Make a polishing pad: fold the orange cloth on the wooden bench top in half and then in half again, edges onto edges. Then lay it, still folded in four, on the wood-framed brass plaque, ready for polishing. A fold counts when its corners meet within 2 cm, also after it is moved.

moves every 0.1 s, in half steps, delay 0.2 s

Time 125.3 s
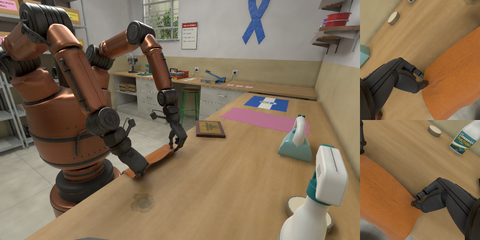C521 R466593373500591541581524446000t512528605i515538604m505538553r492536547e406482386 L493592413473596502419476554005t513474604i513448605m505464560r491465552e455480460

Li500499500r500500502
Li500501500
Lt500499500
hold
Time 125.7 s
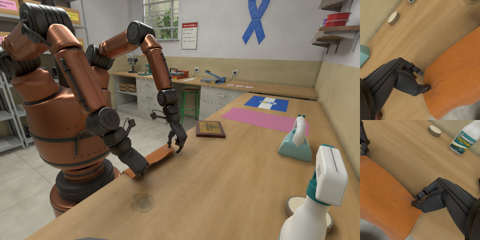C521 R466593373500591541581524446000t512528604i515538604m505538553r492536547e406482386 L493592413473596502419476554018t512482605i513440605m505463562r491466555e455480460

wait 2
L489466504
L477438508
L459444509493508491500
L439468511485516478500
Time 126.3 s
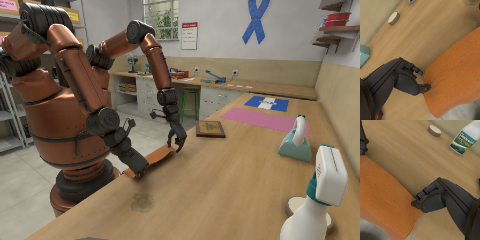C521 R466593373500591541581524446000t512528604i515538604m505538553r492536547e406482386 L492590414473596502419476554016t512481605i513440605m505463562r491466556e454477461

L428488510479522469500
L423500508473526462500
L418508508472528460500
L415510509472530458500
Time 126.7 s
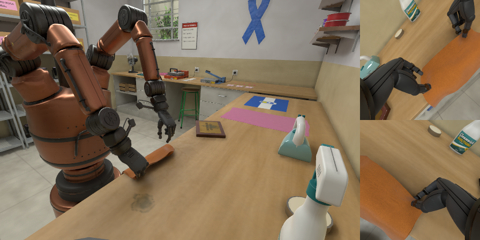C521 R466593373500591541581524446000t512528604i515538604m505538553r492536547e406482386 L480582416487599494423494564016t512481605i513440605m505463562r491466556e446465459

L413510510470530459500
L418508508471526461500
L450504505482516477500
L482502501492506492500
